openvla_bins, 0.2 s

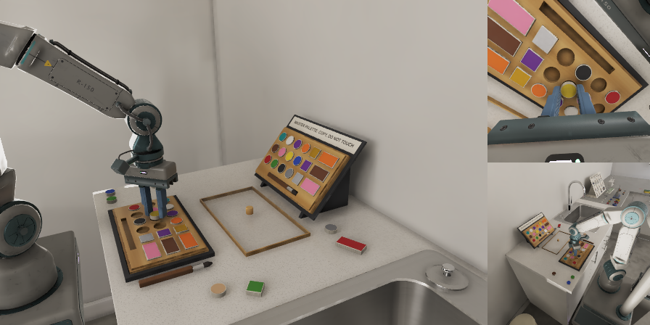R -205 113 861, 4 93 36, -94 -9 33, 27. Base. Camera 447, -4 -93 -36

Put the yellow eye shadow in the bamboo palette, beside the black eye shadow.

128 129 128 128 128 128 57 128 128 128
